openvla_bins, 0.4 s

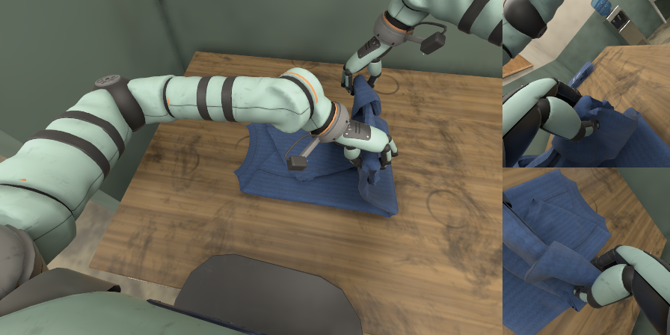R 252 -175 499, 42 49 76, -89 6 45, 5, tips 14 33 103, 17 50 104, 4 51 104. L 216 -5 408, 42 49 76, -89 6 46, 9, tips 13 -32 103, 18 -53 105, 4 -55 105. Base. Head 14 52. Camera 512, -4 -48 -88

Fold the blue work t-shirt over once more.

108 133 147 125 143 120 0 128 128 128 128 128 128 128 128 128 108 134 147 125 144 119 0 128 128 128 128 128 128 128 128 128 128 128 128 128 128
